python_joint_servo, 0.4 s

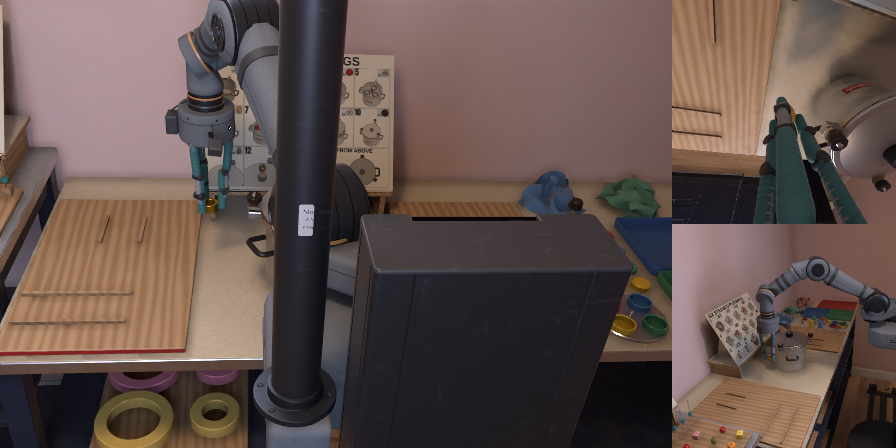R joints -56 35 51 73 -18 65 -52, 579 291 157, 1 0 -100, 82 -58 1, 30. Torso joints 804. Base. Camera -600 219 864, 83 -12 -54, -11 -99 7
arm.servo_j([-0.976, 0.617, 0.894, 1.271, -0.313, 1.137, -0.901])
arm.gripper.move(0.030)
torso.move(0.804)
base.move(0.000, 0.000, 0.000)

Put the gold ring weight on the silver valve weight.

arm.servo_j([-0.908, 0.550, 0.733, 1.232, -0.396, 1.386, -0.908])
arm.gripper.move(0.028)
